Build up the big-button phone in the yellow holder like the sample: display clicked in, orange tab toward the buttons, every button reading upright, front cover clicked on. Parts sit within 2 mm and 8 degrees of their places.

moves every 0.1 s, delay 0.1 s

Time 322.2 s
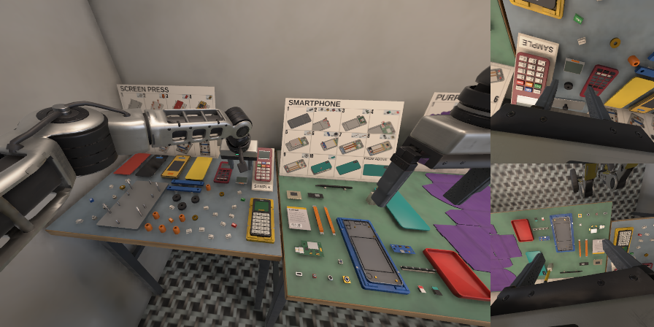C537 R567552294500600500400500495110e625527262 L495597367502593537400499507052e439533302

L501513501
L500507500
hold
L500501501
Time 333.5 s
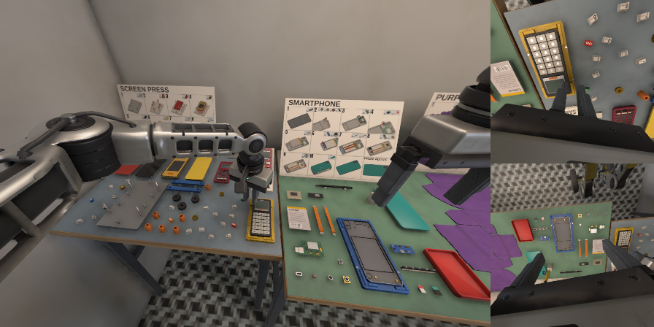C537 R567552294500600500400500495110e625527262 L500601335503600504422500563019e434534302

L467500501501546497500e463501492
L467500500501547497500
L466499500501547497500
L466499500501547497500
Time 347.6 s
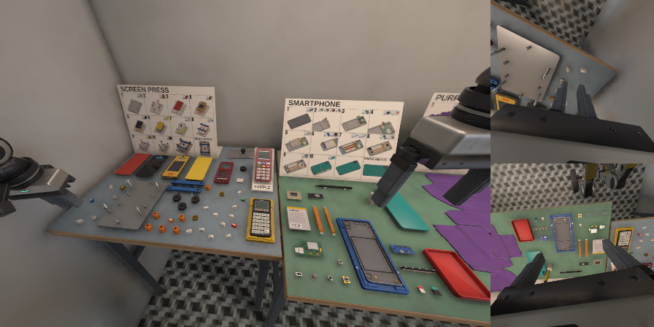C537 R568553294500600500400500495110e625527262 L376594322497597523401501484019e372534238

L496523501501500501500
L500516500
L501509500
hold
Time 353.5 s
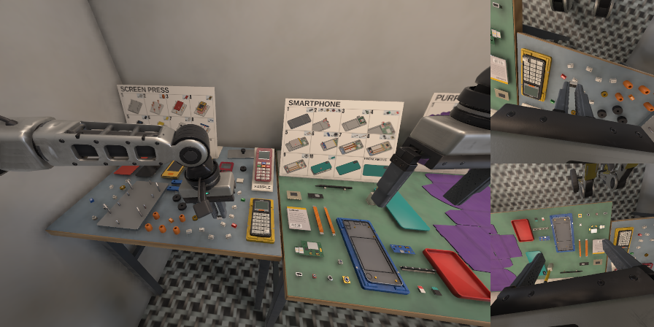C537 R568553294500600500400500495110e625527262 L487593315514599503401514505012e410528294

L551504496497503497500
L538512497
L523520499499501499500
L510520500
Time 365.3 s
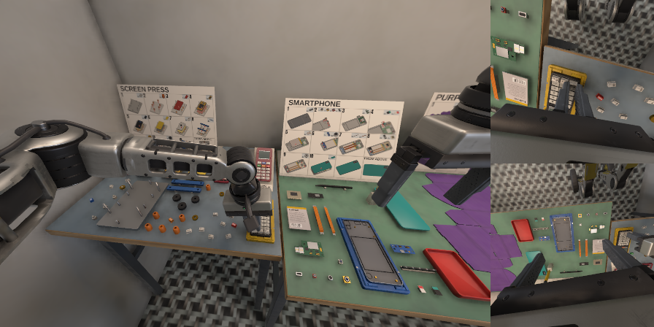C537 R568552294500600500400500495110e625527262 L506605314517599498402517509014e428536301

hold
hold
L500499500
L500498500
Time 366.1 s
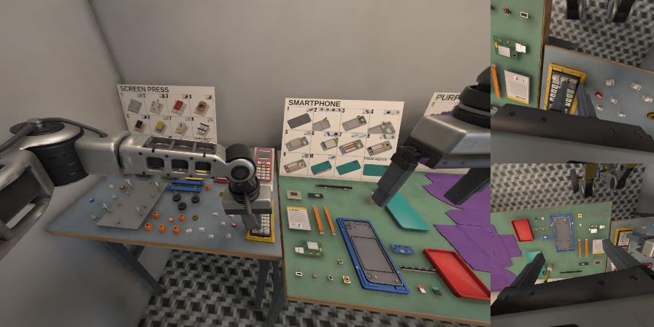C537 R568552294500600500400500495110e625527262 L506604314517599500402517508019e427535300

L479497534509484507500e499485499
L476500539511482509500e502488500
L477500537510483509500e506491501
L481502529508485508500e506494501
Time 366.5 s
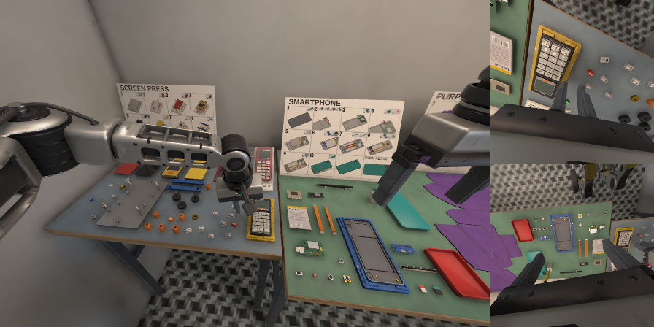C537 R567552294500600500400500495110e625527262 L496602329504599516401506486019e427529300

L487507520506489506500
L492509511504493504500
L496508505
L499505502
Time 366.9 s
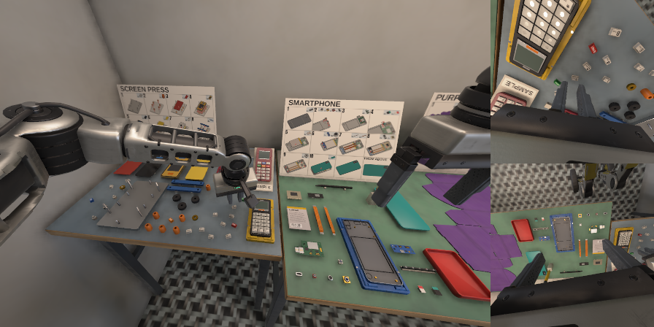C537 R568552294500600500400500495110e625527262 L491604337493597523404500472019e430530301

L499502500
hold
hold
L500500500
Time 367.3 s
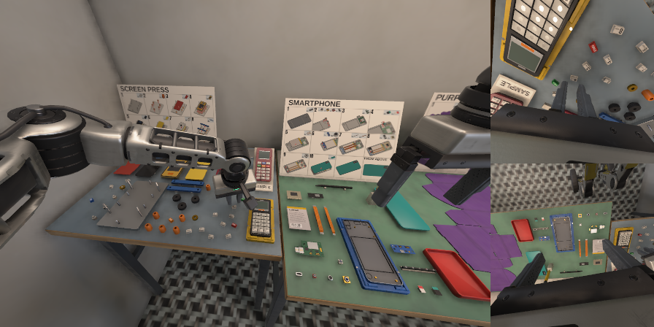C537 R568552294500600500400500495110e625527262 L490606337493597523404500471019e430530301

hold
hold
hold
hold
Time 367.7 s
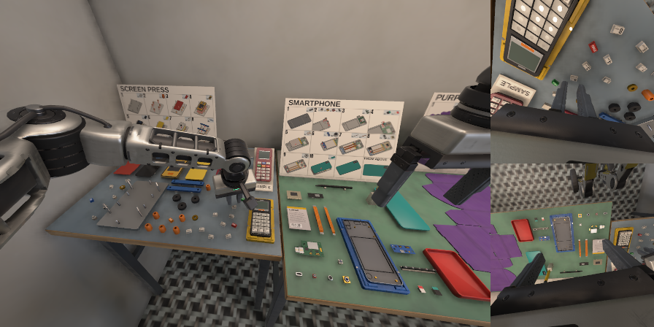C537 R568552294500600500400500495110e625527262 L490606337493597523404500472019e430530301

hold
hold
L500506499
L499512499
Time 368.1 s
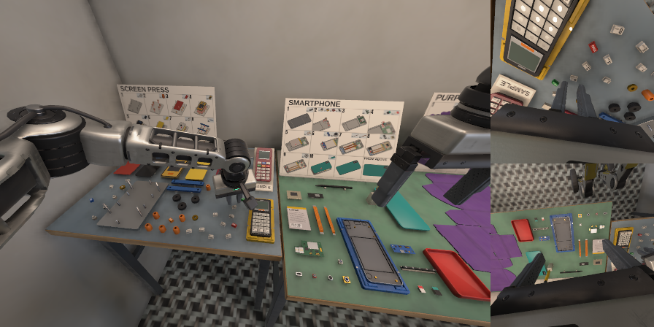C537 R568552294500600500400500495110e625527262 L490606337493597523404500472019e430531301

L499511499
L500507499
hold
hold
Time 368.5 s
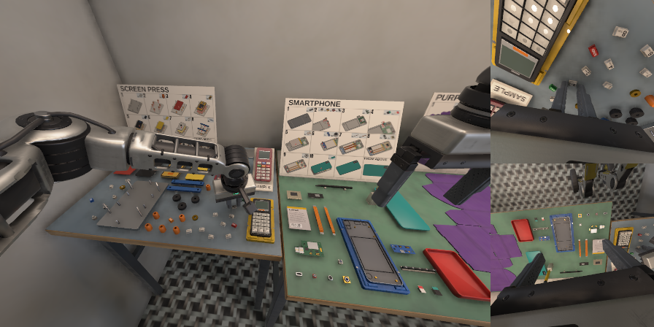C537 R568552294500600500400500495110e625527262 L490610337493597523404500472019e430533301

hold
L499500501
hold
hold
hold
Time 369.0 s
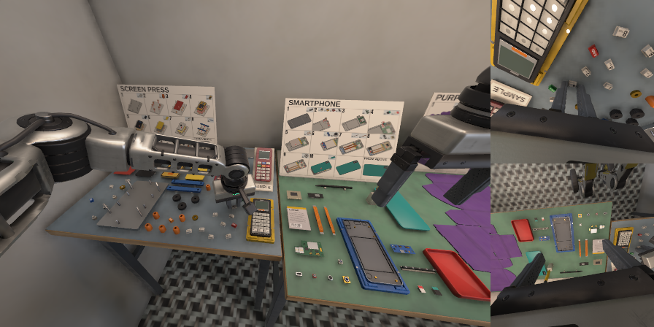C537 R568552294500600500400500495110e625527262 L490610337493597523404500472019e430533301

L500500500500500500492
hold
hold
L500500500500500500495
hold
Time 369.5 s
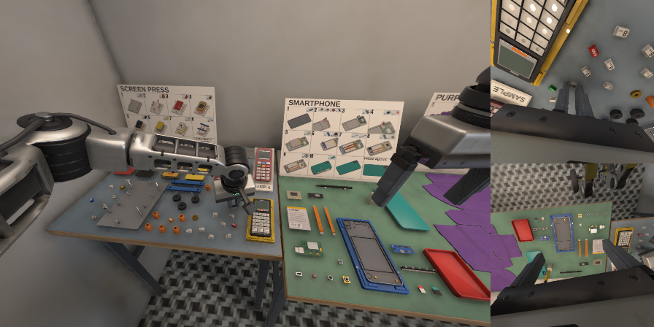C537 R568552294500600500400500495110e625527262 L490610337493597523404500472013e430533301

L500500500500500500495
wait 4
L501494499
L503485498
L512479490497504497500
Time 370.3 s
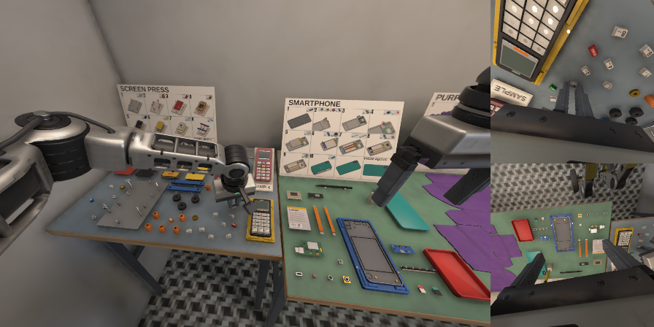C537 R568552294500600500400500495110e625527262 L490607336493597523404500472012e429532301

L527481476493513493500
L538487467490519491500e506499501
L541493465489520490500e510503502
L537497469490517491500
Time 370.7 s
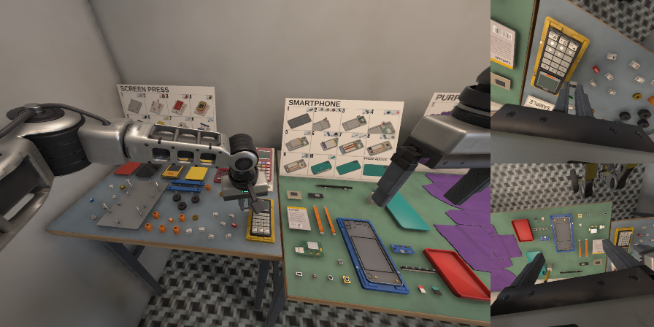C537 R568552294500600500400500495110e625527262 L505601324509599510401510495012e432531301

L529499474491514494500
L519501482494510496500
L510504490496505498500
L505504495498502499500
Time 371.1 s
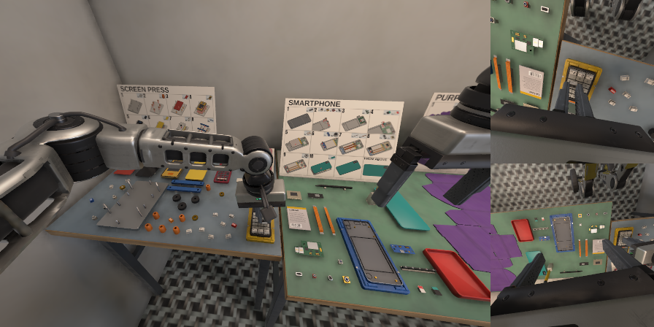C537 R567552294500600500400500495110e625527262 L514601316517599499402517509012e435534302

L502502498
L500501499
L500501499
hold
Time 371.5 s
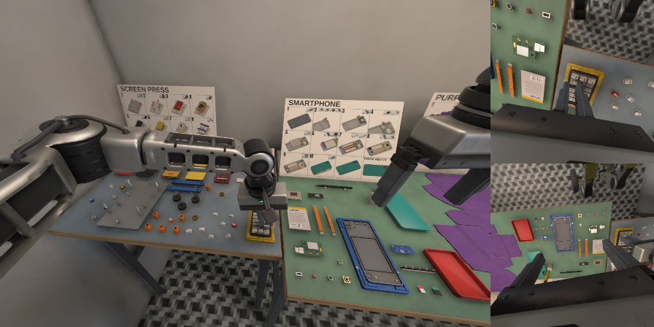C537 R568552294500600500400500495110e625527262 L515602315517599498402517509012e436535302

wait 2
L501504500
L501507500
L500507500
L500505501
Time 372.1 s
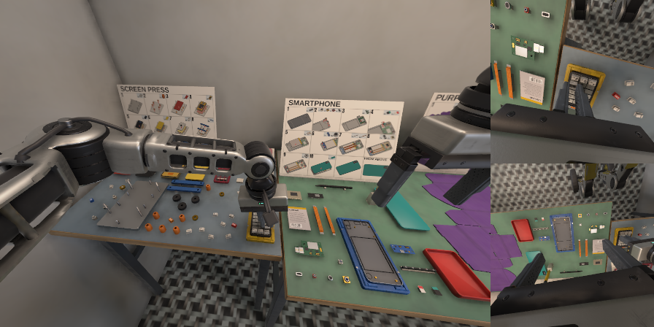C537 R568552294500600500400500495110e625527262 L515604315517599498402517509012e436536302

L500503501
L500502500
L499501501
hold
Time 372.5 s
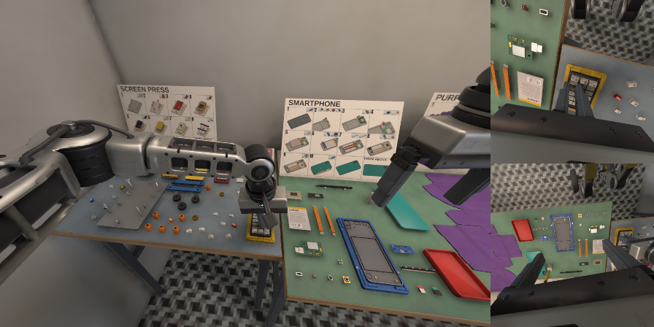C537 R568552294500600500400500495110e625527262 L515605315517599498402517509012e436537302

L499500502
L499500501
hold
L499500500
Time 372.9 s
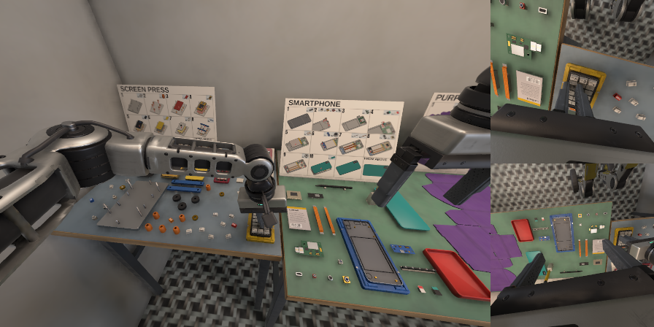C537 R568552294500600500400500495110e625527262 L515605316517599498402517509012e436537302

hold
hold
L499500500500500500500
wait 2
L500500500500500500515
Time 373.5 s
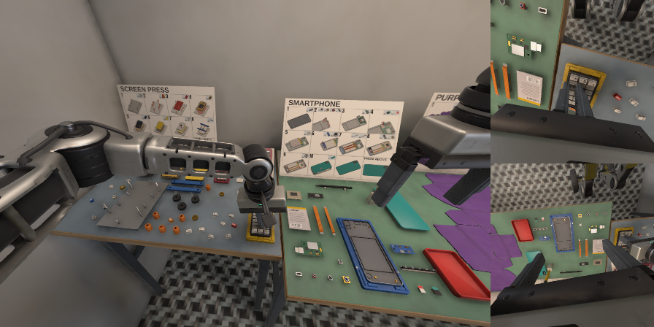C537 R567552294500600500400500495110e625527262 L515605316517598498402518509012e436537302

L500500500500500500507
hold
hold
hold
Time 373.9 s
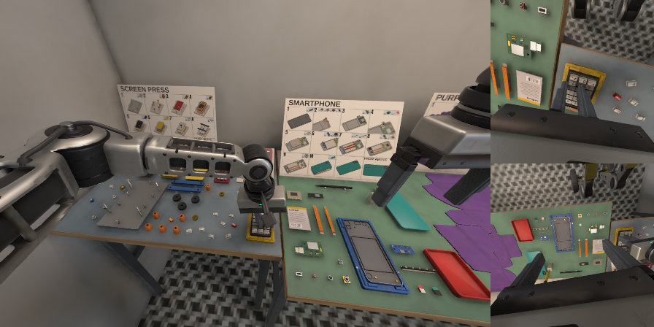C537 R568552294500600500400500495110e625527262 L515605316517598498402518509019e436537302

hold
L500498500
L500496499
L495494499501498501500
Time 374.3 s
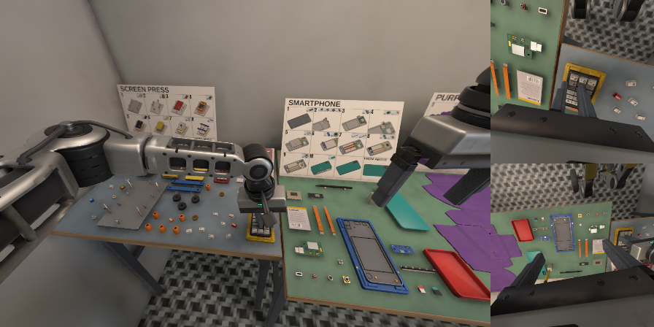C537 R568552294500600500400500495110e625527262 L515604316517598498402518509019e436537302

L487493499504494503500
L475494497507489505500
L462496494509483507500e477479495
L457498493510480508500e478479494
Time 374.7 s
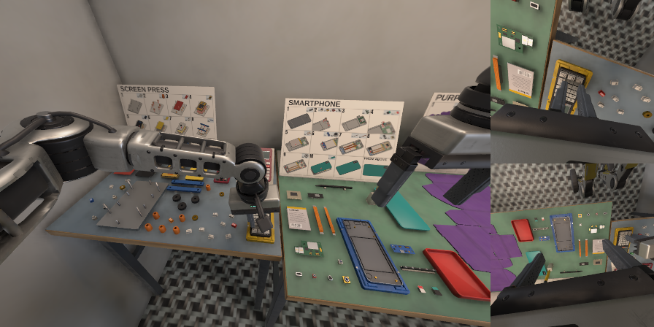C537 R568552294500600500400500495110e625527262 L504602314510599510401510494019e429530301

L460500495510481509500e484485495
L467503497508484508500
L476507497505488506500
L485509498502493504500
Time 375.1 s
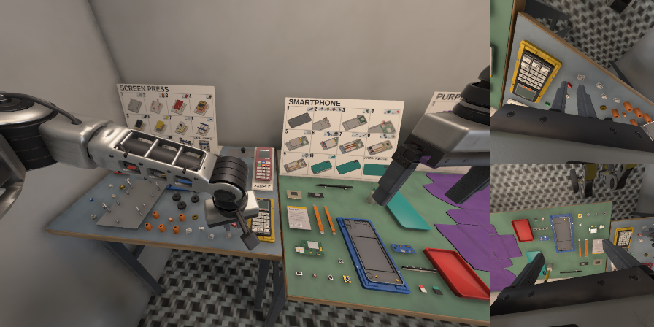C537 R567552294500600500400500495110e625526262 L490602312496597522404502473019e424526299

L493509500501497502500
L497507500
hold
hold
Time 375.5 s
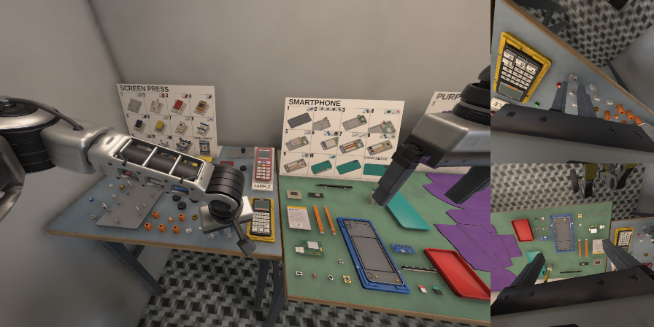C537 R568552294500600500400500495110e625526262 L487605312492597523405500468019e424527299

L501500500
hold
hold
L500501500
hold
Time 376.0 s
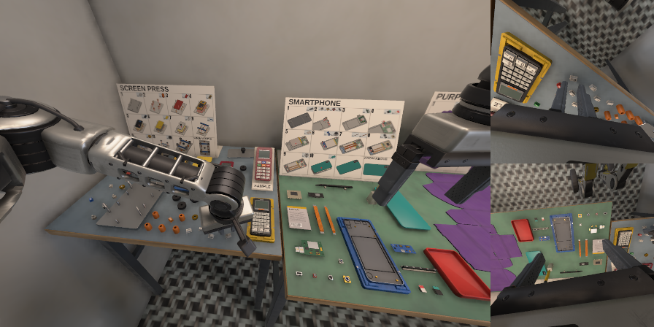C537 R568552294500600500400500495110e625526262 L488605312493597523405500468019e424527299

hold
L500505499
L500510499
L500510499
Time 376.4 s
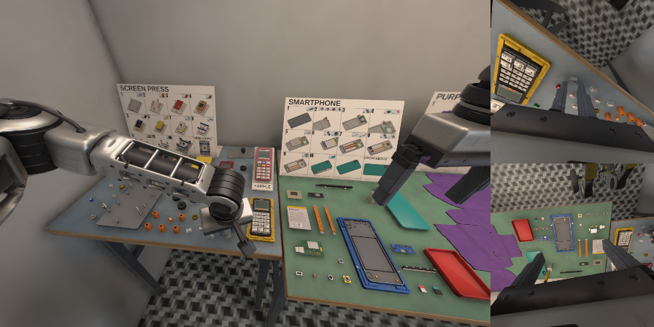C537 R568552294500600500400500495110e625526262 L488607312493597523405500468019e424528299

L500506500
L500503501
L499502500
hold
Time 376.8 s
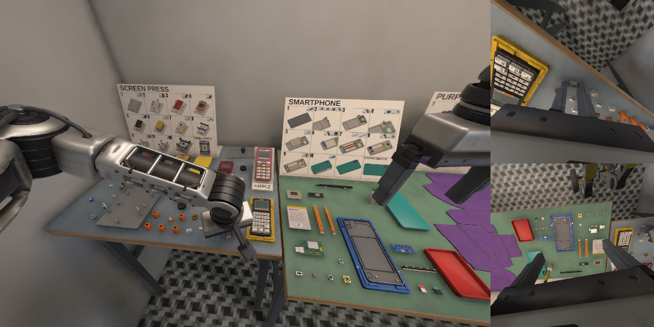C537 R568552294500600500400500495110e625526262 L487610312493597523405500468019e424530300

hold
hold
L500500500500500500492
hold
L500500500500500500495
